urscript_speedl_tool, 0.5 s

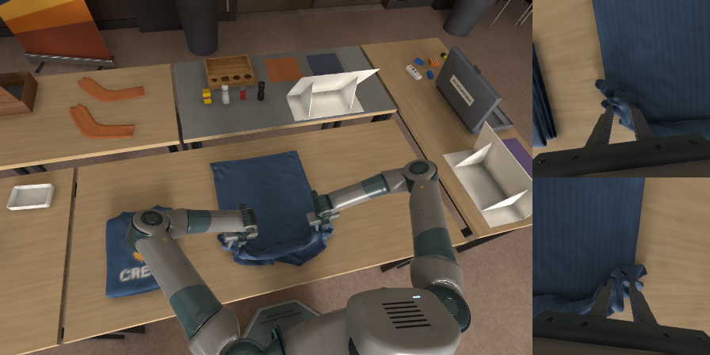R 339 1210 452, 21 98 5, 95 -21 23, 36. L -53 1207 357, -20 98 -5, 95 21 23, 36. Base. Camera 1253, 6 86 50, 100 -7 0

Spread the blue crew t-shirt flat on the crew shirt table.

speedl(in_tool([0.001, 0.000, -0.059, -0.01, -0.01, 0.00]), a=5) # right
rq_move(168) # right
speedl(in_tool([0.001, 0.000, -0.057, -0.01, -0.01, 0.00]), a=5) # left
rq_move(167) # left
set_base([0.000, 0.000, 0.000])
